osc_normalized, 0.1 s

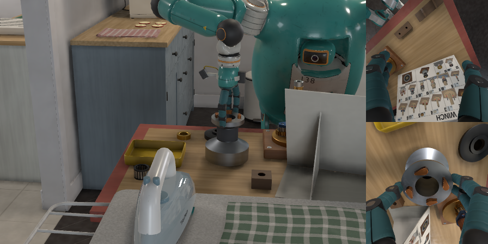R 456 -355 124, 0 0 -100, -93 36 0, 83, tips 0 -51 145, 12 49 147, -12 50 147. L 480 151 303, 0 0 -100, 75 67 0, 126, tips 0 75 145, 12 -74 147, -12 -74 147. Camera 1777 -532 610, -93 4 -35, 4 100 0

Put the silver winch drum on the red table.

[0.000, 0.007, -0.017, 0.000, 0.000, 0.000, -0.09, 0.000, 0.000, 0.000, 0.000, 0.000, 0.000, 0.000, 0.000, 0.000, 0.000, 0.000, 0.000, 0.000, 0.000, 0.000, -1.00, 0.000, 0.000, 0.000, 0.000, 0.000, 0.000, 0.000, 0.000, 0.000]
